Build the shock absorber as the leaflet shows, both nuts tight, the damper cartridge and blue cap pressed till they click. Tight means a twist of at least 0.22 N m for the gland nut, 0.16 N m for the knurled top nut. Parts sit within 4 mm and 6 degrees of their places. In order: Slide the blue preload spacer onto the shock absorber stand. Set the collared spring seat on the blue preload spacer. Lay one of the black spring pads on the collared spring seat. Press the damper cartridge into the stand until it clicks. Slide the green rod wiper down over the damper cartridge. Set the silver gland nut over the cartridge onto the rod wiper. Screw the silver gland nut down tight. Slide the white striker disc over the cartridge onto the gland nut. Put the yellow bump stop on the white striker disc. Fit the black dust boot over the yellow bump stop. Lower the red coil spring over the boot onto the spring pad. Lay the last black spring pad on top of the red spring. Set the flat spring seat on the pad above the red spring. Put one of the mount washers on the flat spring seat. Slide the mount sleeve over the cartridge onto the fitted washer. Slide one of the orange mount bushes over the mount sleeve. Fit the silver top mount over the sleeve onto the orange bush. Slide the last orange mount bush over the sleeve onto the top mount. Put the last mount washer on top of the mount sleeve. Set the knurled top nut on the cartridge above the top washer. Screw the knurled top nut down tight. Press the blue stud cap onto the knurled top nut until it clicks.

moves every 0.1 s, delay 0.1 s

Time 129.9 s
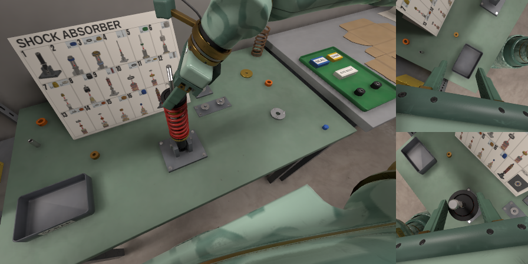C557 R484568320444583505509500600056e586517325 L391548283526594522565500424056e370517202

hold
hold
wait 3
R508492502500503500500
R517485506500506501500
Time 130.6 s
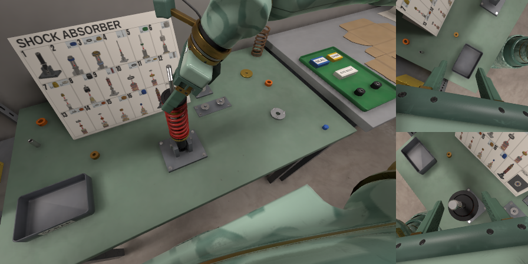C557 R484568320444583505509500600074e586517325 L391548283526594522565500424056e370517201

R529487519501509501500
R539494532501513501500
R540504541500515502500e537512479
R538514546500514502500e531515482
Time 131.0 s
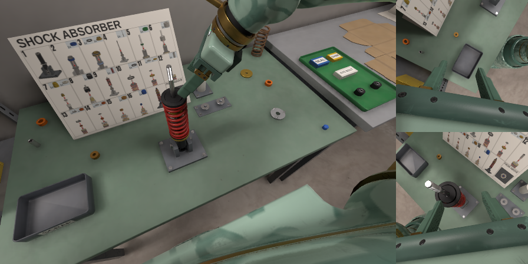C557 R495563329444582514523500597074e599518319 L391548283526594522565500424056e370517202

R535520548501515502500e522516485
R534524549501515502508
R532525548501515501500
R532527548502516501500
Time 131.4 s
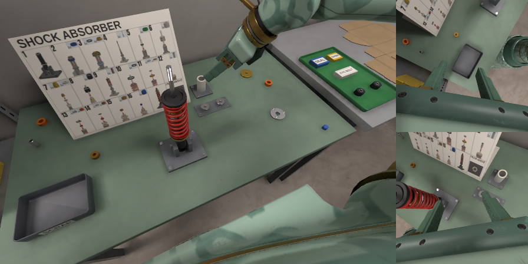C557 R513573352446580527546501589082e610527311 L391548283526594522565500424056e370517202

R531528548502516502500
R530529548502515502500
R530530549502515501500
R529530548502515501500
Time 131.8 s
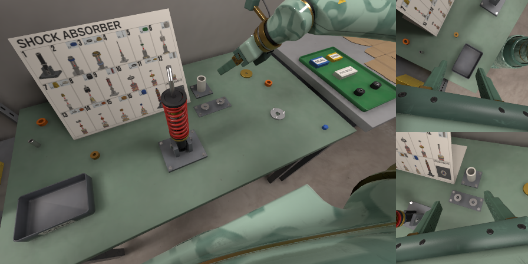C557 R524584371451578539563501578082e612531310 L391548283526594522565500424056e370517202

R529531547502516501500e491507509
R529532547502516501500e487507512 Le500498499
R528532548503515501500
R528532547503515501500
